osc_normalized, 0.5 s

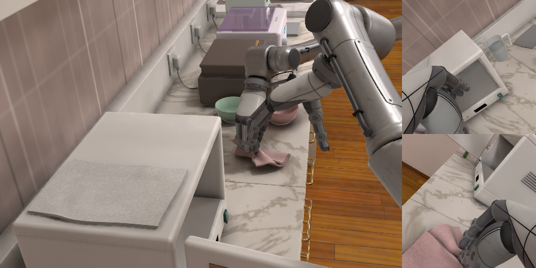R 629 -75 52, 1 8 -100, 20 98 8, 3, tips 17 40 134, 25 58 135, 6 59 136, -11 53 132. L 515 253 273, 0 0 -100, -100 0 0, 104, tips 9 10 133, 25 -112 135, 6 -113 135, -11 -113 131. Camera 469 1031 740, 23 -84 -50, -97 -22 -7

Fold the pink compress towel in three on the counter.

[0.033, 0.174, -0.160, -0.143, 0.031, -0.077, 0.98, 0.000, 0.000, 0.000, 0.000, 0.000, 0.000, 0.000, 0.000, 0.000, 0.000, 0.000, 0.000, 0.001, 0.002, -0.001, 0.000, 0.000, 0.000, -1.00, 0.000, 0.000, 0.000, 0.000, 0.000, 0.000, 0.000, 0.000, 0.000, 0.000, 0.000, 0.000]
